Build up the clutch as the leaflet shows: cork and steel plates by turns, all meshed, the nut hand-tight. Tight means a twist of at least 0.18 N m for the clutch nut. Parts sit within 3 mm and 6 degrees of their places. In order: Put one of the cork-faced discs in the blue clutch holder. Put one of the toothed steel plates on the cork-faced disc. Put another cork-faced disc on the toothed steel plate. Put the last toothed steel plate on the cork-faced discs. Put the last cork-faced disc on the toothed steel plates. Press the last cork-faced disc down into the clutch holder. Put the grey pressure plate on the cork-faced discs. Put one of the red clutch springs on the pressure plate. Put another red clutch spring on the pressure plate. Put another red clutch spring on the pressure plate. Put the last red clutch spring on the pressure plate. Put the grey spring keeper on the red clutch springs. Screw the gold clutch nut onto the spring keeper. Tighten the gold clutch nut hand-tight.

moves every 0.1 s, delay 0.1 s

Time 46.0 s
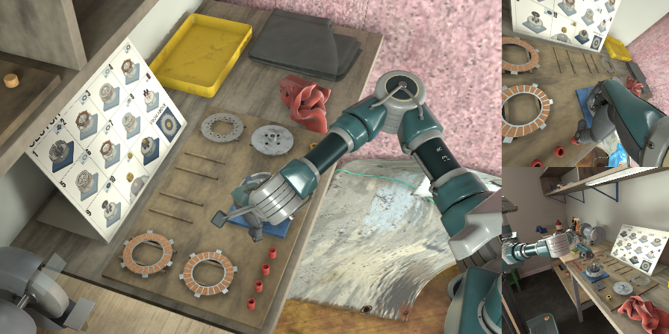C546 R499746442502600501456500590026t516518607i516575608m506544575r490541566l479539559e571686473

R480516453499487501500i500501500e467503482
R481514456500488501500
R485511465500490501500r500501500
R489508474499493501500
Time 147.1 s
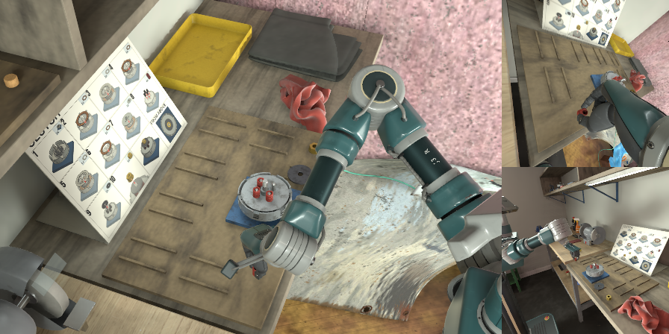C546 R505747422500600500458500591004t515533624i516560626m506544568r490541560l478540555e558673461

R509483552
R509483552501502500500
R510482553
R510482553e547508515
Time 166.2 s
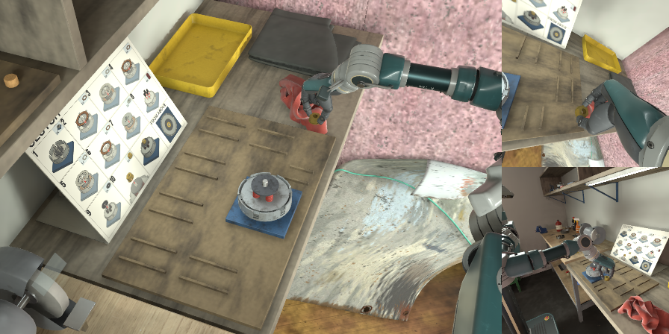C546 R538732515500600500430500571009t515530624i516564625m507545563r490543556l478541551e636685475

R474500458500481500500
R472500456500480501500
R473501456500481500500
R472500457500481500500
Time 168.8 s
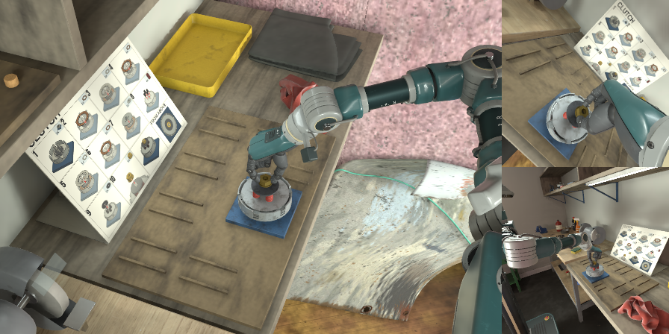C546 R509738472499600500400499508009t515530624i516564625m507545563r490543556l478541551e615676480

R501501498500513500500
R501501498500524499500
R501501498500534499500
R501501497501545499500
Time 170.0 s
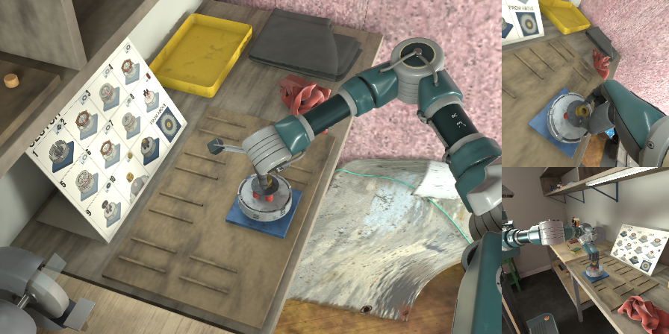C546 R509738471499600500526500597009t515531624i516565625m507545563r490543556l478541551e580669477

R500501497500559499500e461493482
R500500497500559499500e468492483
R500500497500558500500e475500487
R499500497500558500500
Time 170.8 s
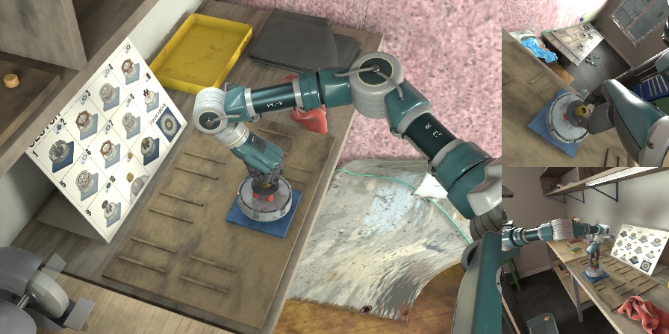C546 R509738471501600500595499470009t516531624i516565625m507545563r490543556l478541551e561671468

R499500498500558501500
R499500498500559501500i502486495
R500500499500559501500
R500499499500559501500
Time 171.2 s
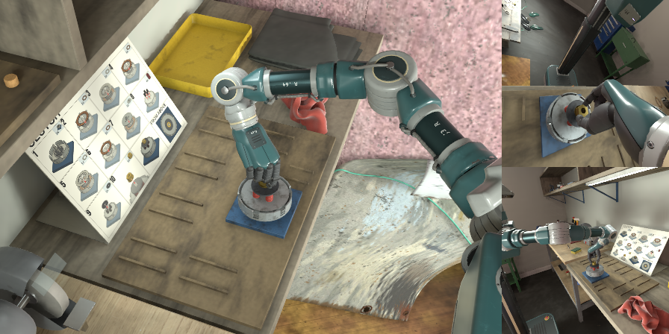C546 R509738472501600500536500407009t517530624i516564625m507545563r490543556l478541551e572674475

R500499499500559501500
R500499499500559501500
R501499499500558501500
R501499499500556501500t499511497i501488496
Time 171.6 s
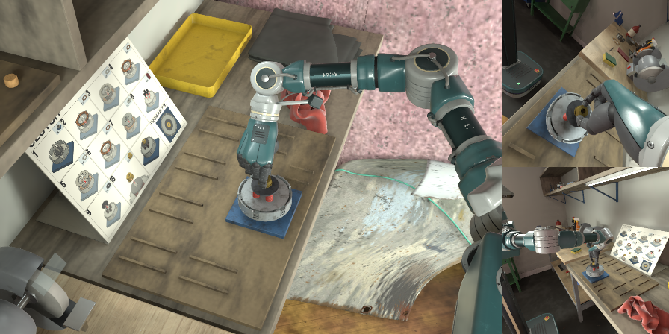C546 R509738472501600500457500410010t517529624i516563625m507545563r490543556l478541551e594675480

R501499499500554501500
R501499499500549501500
R501499499500542501500
R500499499500527501500
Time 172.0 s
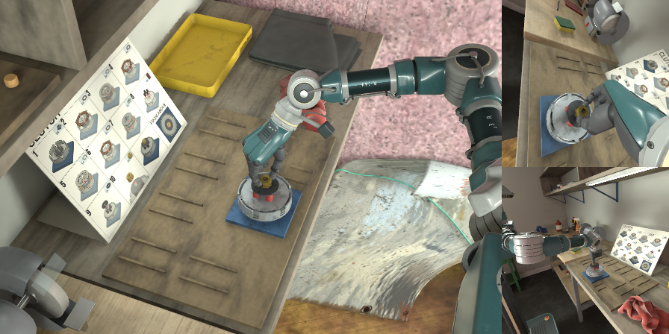C546 R509738472500600500413500451010t515529624i516563624m507545563r490543556l478541551e608675481

R500499498500513501500
hold
hold
R501499499500497500500i501489497
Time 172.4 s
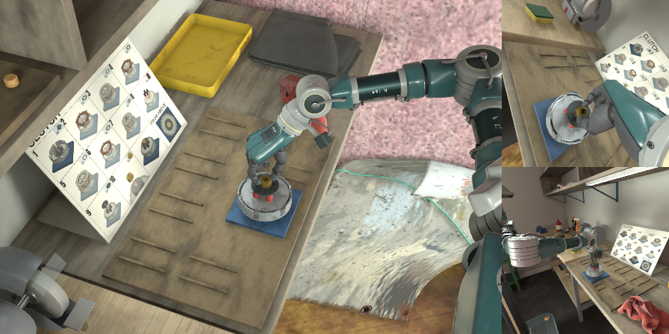C546 R509738472499600500406499467010t515529624i516563624m507545563r490543556l478541551e612676481

R501499499500492500500t501505499i501495499
R500499499500481499500t500499500i501500500
R500499499500470499500i501501500
R500499499500457500500t499498500i500501500
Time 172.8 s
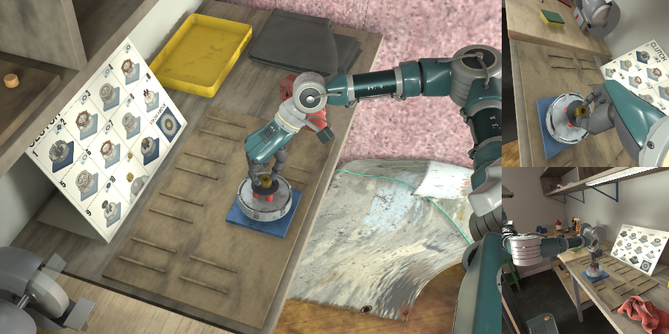C546 R509738472500600500413500451011t516528624i516565625m507545563r490543556l478541551e610676481

R500500499500447500500t499498500i500502500
R499500498500441500500t499497500i499502500
R499499497499440500500i500501499
R500499498499440500500e440498487
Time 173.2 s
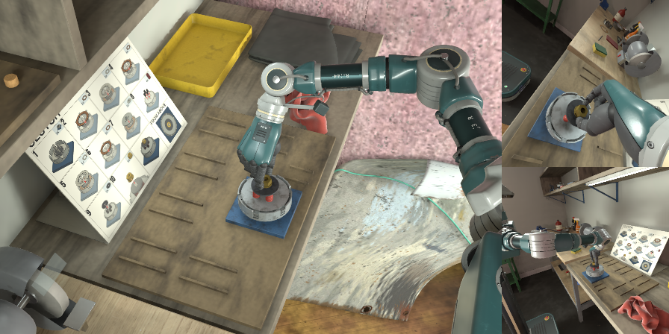C546 R509738472500600500467500406016t515526624i516568625m507545563r490543556l478541551e594676480

R501499498500440500500t500498500i500501500m500499504r500500503l500499501
R500499498501440500500i499502501m500499506r500499504l501497503
R500499498501440500500t500498500r500498507l501498505
R501500498501440499500m500500506
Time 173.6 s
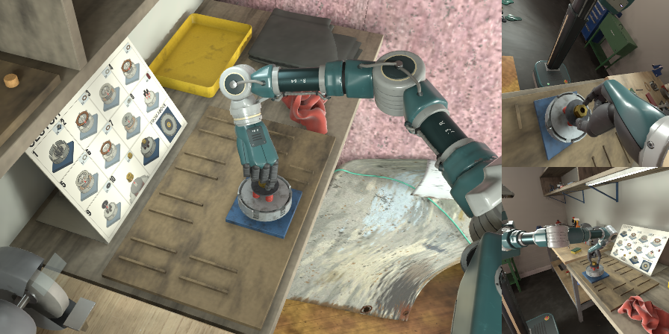C546 R508738471499600499556499417018t515524624i515570625m507544568r490541560l479539554e569675473

R501500498501440499500i500501500m500500506r499500504l500500502
R502499498501440499500r500500502l500500502e479486487
R502499499501440500500r500500502
R502499499501440500500l500500502
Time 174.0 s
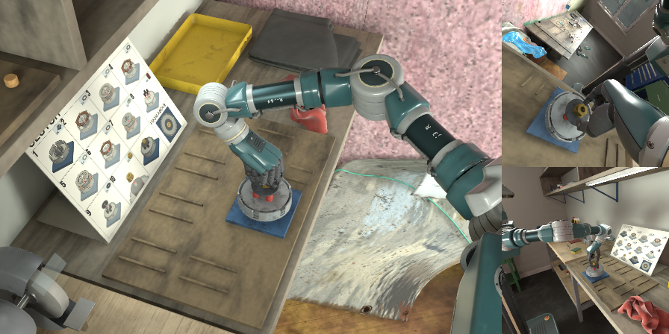C546 R509738471500600499597499475019t515523624i515571625m507544573r490541564l479539557e561673469

R501500499501441500500r500500502l500500502
R501499499501441500500r500499501
R502499499500441500500e518486507
R502499498500440500500
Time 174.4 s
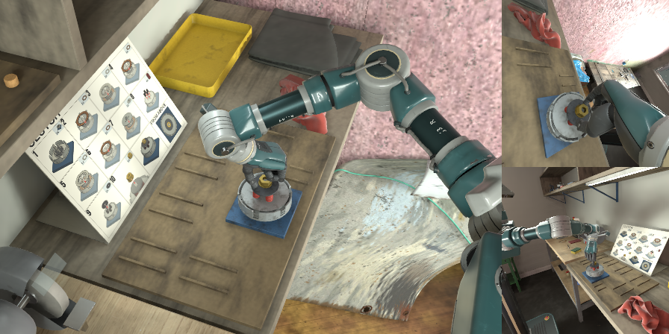C546 R509739471500600500584500554020t515523624i515571625m507544573r490540566l478539559e563668469

R502499499500441500500
R502499499500441500500
R502499499499441500500
R501499498499440500500e554513517
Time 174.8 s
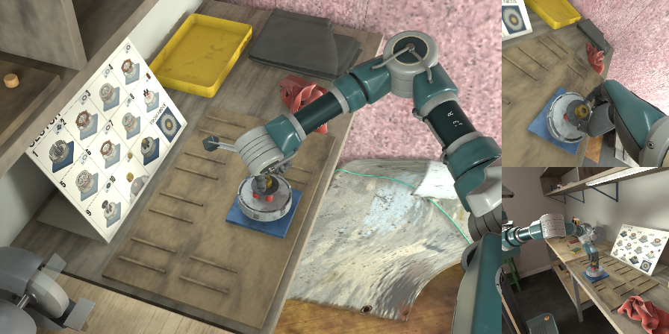C546 R510738471501600500507500600020t515523624i515571625m507544574r490540566l478539559e580664476

R501499499500441501500
R501499499500441501500
R501499500499442501500
R501498500499450501500
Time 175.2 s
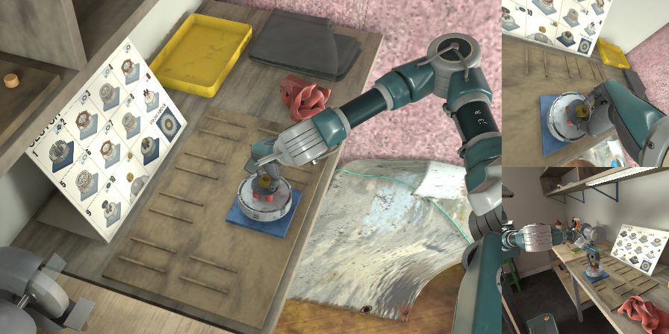C546 R510738471501600501440500580020t515523624i515571625m507544574r490540566l478539559e598669480

R500499501500461501500
R499499500500478501500
R500499500500491501500
R501499499
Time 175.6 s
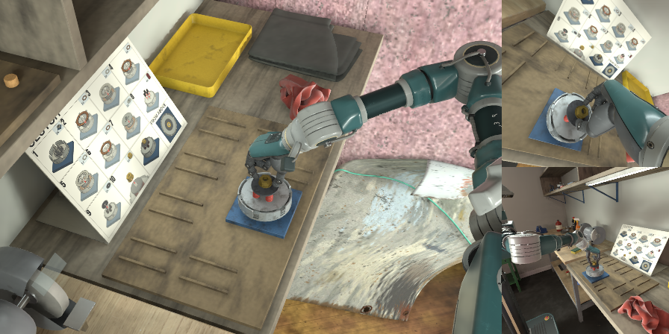C546 R510738471500600501410500544020t515523624i515571625m507544574r490540566l478539559e611674481

hold
hold
R501499499499503500500t500504500i500496500
R501499499500506500500
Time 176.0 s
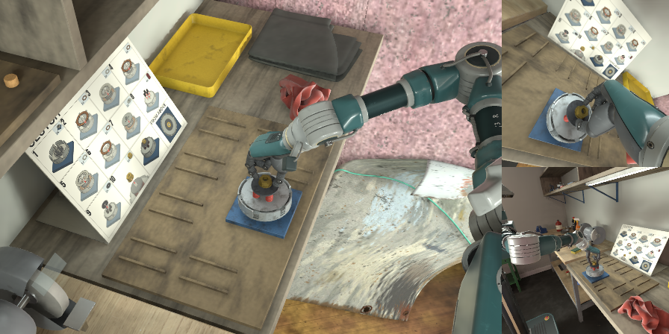C546 R510738471499600501410499544020t515523624i515571625m507544574r490540566l478539559e612674481

R500500498500507500500i500495500
R500500498500506500500t500503500i500495500
R501500499500506500500t500503500i500495500
R501499499500507500500i500499500
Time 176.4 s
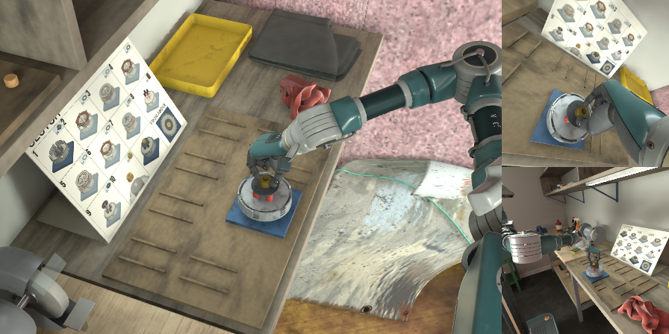C546 R509738471499600500414499551013t515527624i515566626m507544574r490540566l478539559e610674481

R501499498500508500500t500503501i500501500
R501499498500510500500t500503500
R501500498501517500500t500504500
R501500498501526499500t500502499i500496499
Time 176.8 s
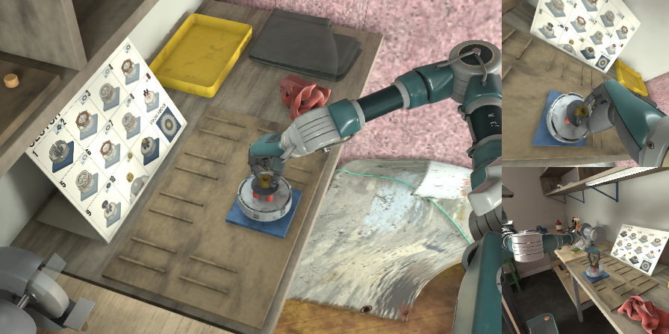C546 R510738471499600500422500562011t515530625i515567626m507544574r490540566l478539559e608673481

R500500498500540499500t501507498i501490498m500500499r500501499l501500499
R500500498500551500500t502511497i502484496m500500497r500500497l501500497
R500500498501557500500t502514496i502484495
R500500497501559499500m500500497r500500497e443492488
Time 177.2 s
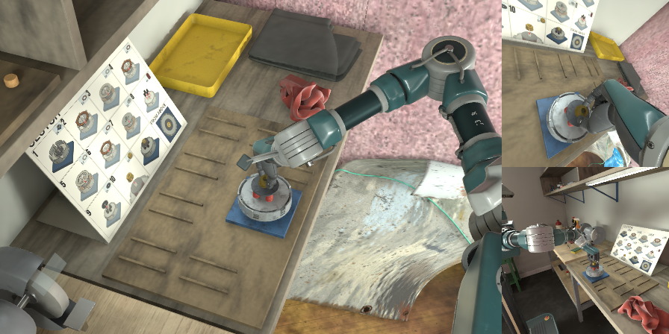C546 R510738471499600500468500595009t514531624i515565626m507544572r490540564l479539558e595670480

R500500497501559499500m500500497r500500497l501501498
R500499497501559499500m500500497r500500497l501501498
R500500498500559499500m500500497r500500497l500501498e459498484
R500500498500559500500e464493483
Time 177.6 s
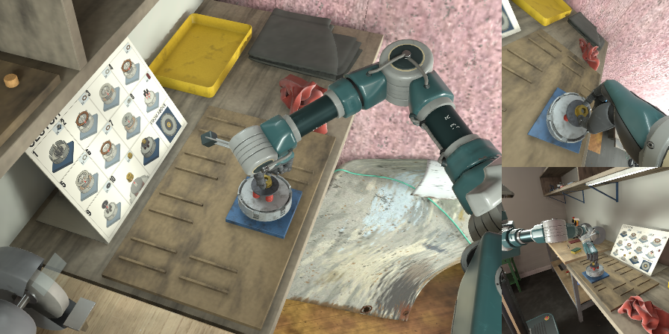C546 R509738471500600501547499588008t515531624i515565625m507544568r490540561l479540555e575669475

R500499498500559500500m500500497r500501497l500500498e469494484
R500499498500559500500
R499500498500559500500m500500497l500501498
R499500498500558500500r499501498
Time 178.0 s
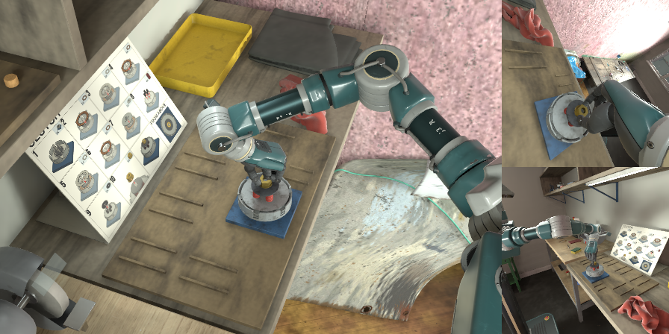C546 R509738471500600500597500526008t515531624i515565625m507544565r491541558l479540553e563668469

R500499499500558500500
R500499499500558500500m500501499r499501499l500501499e505511504
R500499499501559500500
R500499499501559501500
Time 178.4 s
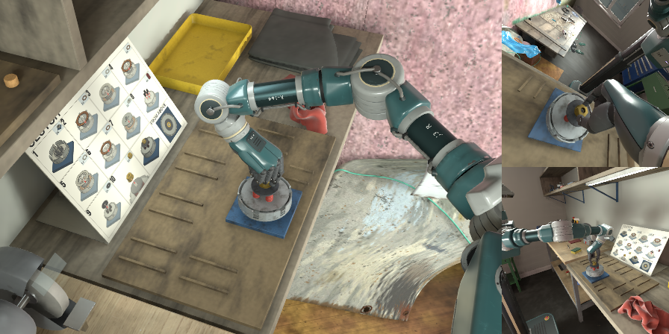C546 R509738471501600499585499448008t516531624i515565625m507544563r490542556l478542551e562673469

R501499499500558501500t500513496r500502499
R501499499500558501500
R501499499500559500500
R501499499500559500500
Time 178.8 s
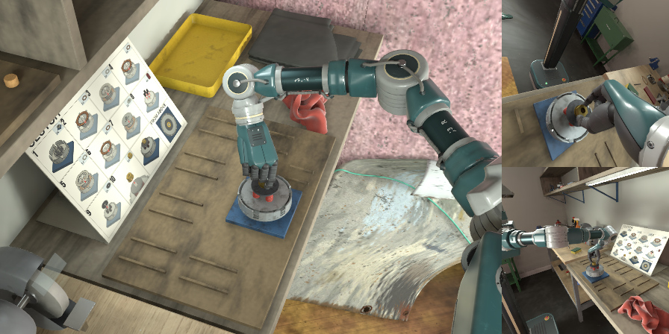C546 R509738472500600500511500401009t516531624i515565625m507545563r490543556l478542551e579675477

R501499499500559500500
R501499498500558501500
R501499498501556501500
R501499498501553501500
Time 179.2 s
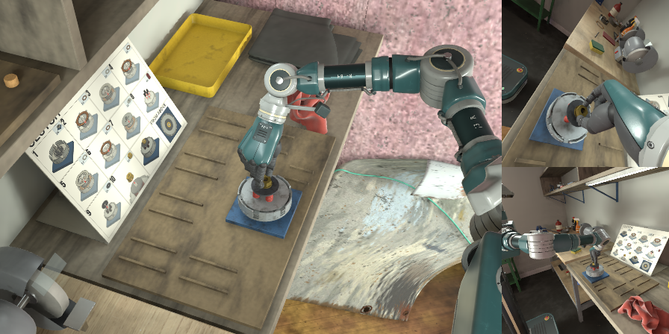C546 R509738472500600500444500417009t515530624i515564625m507545563r490543556l478542551e596676481

R501499498500547501500e536499499
R501499498500541501500
R500499498500527501500
R500499498500513501500
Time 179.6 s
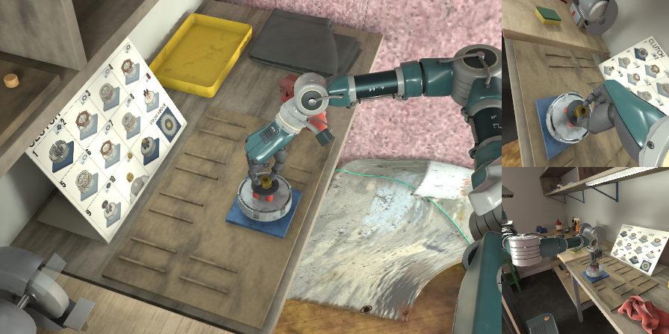C546 R509738472499600500405500468009t514530624i515564625m507545563r490543556l478542551e612676481

hold
hold
R500499498500497500500t502513497i502488497
R500499499500492500500t501506499i501495499
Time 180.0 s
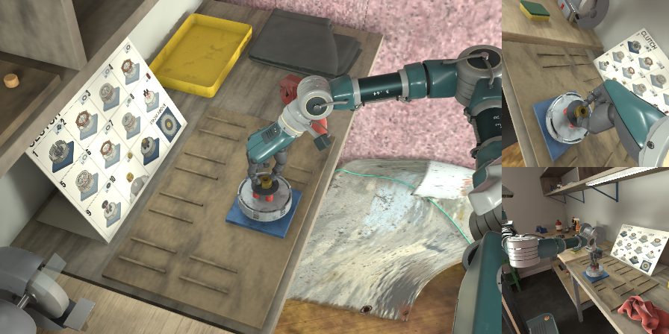C546 R509738472499600500405499470009t514530624i515564625m507545563r490543556l478542551e613676481

R500499499500482499500t500499500i500501500
R500499499500470499500
R500499499500458500500t499498500i500502500
R500500499499449500500t499498500i500502500
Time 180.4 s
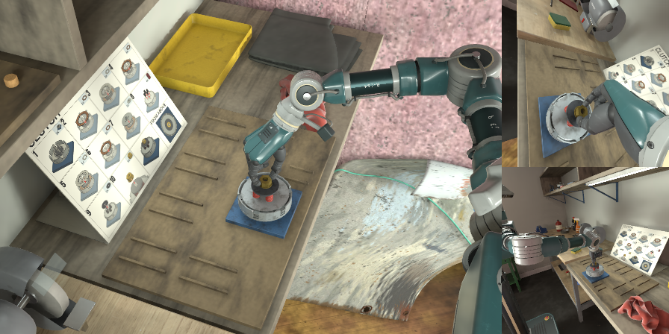C546 R509738472500600500417500444012t515528624i515566625m507545563r490543556l478542551e609676481

R500500498499443500500t499497500i500504500
R499499497499440500500t500495500i500505500m500499505r500498504l501498502
R500499497500439500500i500505500m500498507r500499503l500499503
R500500498500440499500i500501500m499498508r500498507l501498506
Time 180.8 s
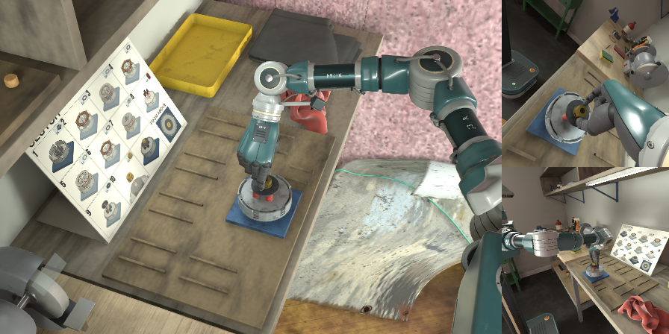C546 R509738472499600499481499402018t514524625i515571625m507544565r490542557l478541552e591676480

R501500498500440499500t501499500m499500506r500499504l500499504e442499482
R501499498500440499500m499501504
R501499498501440499500m500500502r500500502l500500502
R502500498501440499500m500500502r500500502e468493483
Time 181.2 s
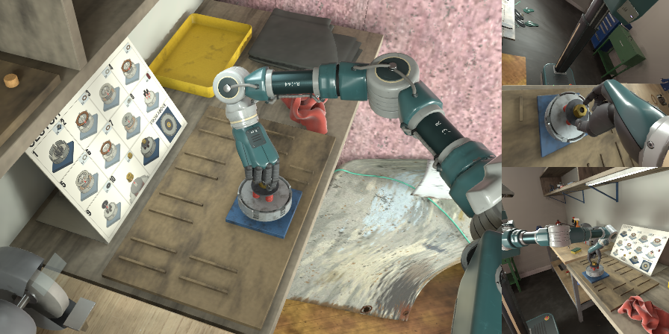C546 R508739471499600499567499426020t515522624i515571625m506543573r490541563l478539557e566676472

R502499498501440499500r500500502
R502498498501440499500r500500502l501500501e485486490
R502499499501440500500
R502499499501440500500l500500501
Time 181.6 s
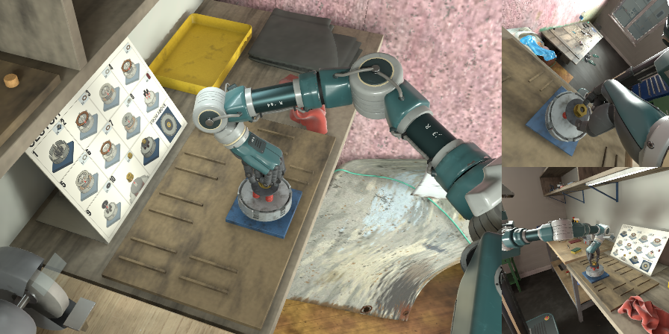C546 R509739471500600499599500489020t515522624i515571625m506543574r490541565l479539559e561672469

R502499499501440500500r500499501
R502499499501440500500
R502500499500440500500e523487509
R502499499500441500500
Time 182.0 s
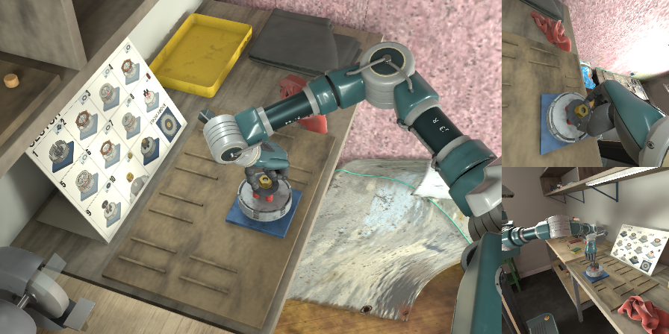C546 R509739471500600500567500574020t515522624i515571625m506543574r490540566l478539559e568666471

R502499498500441500500
R502499498500441500500
R501499499500440500500e552511517
R501499499500441500500
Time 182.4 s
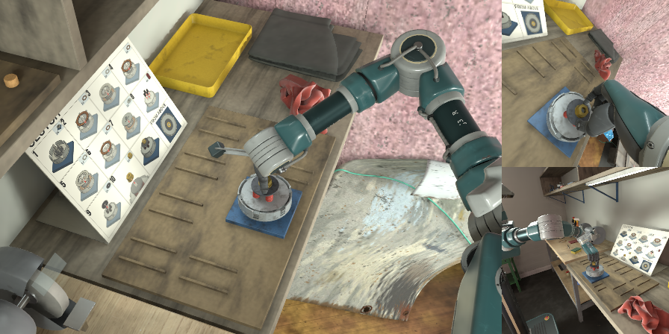C546 R510738471500600500491500600020t515522624i515571625m506543574r490540566l478539559e585665477

R501500500500441500500
R501499499499442501500e560522507
R501498500499449501500
R501498501500459501500
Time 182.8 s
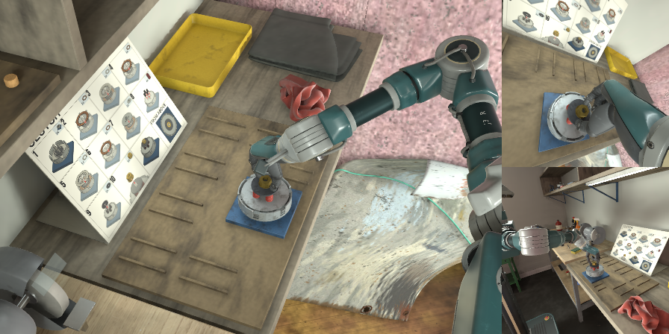C546 R510738471501600500429500570020t515522624i515571625m506543574r490540566l478539559e602670481

R500499501500476501500
R499500500499490501500
R500500499
hold
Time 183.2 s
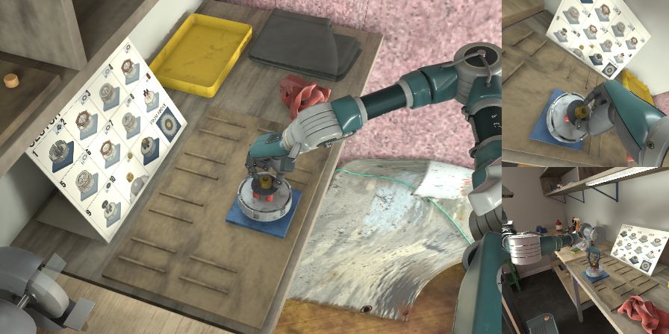C546 R510738471500600500411500545020t515522624i515571625m506543574r490540566l478539559e611674481

hold
hold
R501499499500503500500t500503500i500499500
R501499499500505500500t500505500i500496500
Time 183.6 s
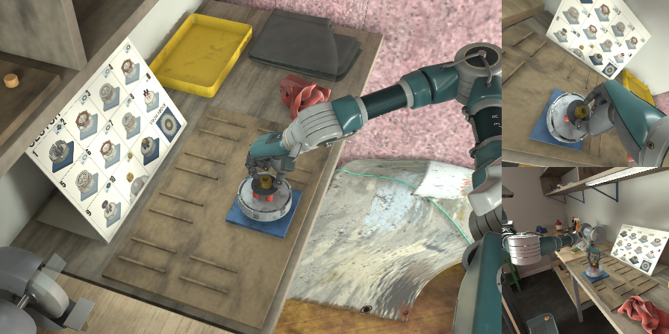C546 R510738472500600500411500546020t515522624i515571625m506543574r490540566l478539559e611674481

R500499498500507500500t500505500
R500499498500507500500t500505500i500496500
R501499498501507500500t500505500i500496500
R501499499501506500500t500504500i500496500
